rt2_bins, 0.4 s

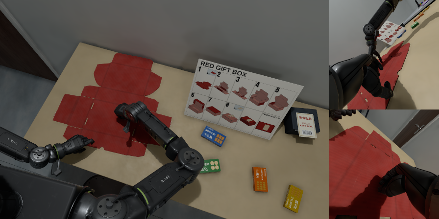R 465 -51 27, 0 0 -100, 33 94 0, 4, tips 12 31 105, 17 48 105, 4 48 105, -10 48 102, -24 50 92. L 293 49 46, 30 -30 -91, -65 63 -42, 22, tips 13 -15 90, 14 -63 91, 5 -37 62, -8 -34 55, -18 -33 50. Base. Camera 140 -334 1027, 38 9 -92, 24 -97 0

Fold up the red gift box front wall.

0 128 128 122 128 128 128 242 128 128 128 128 128 128 128 128 128 128 128 128 128 128 128 128 128 128 128 128 128 184 128 128 128 128 128 128 128 128 128 128 128 128 128 128 128 128 128 128
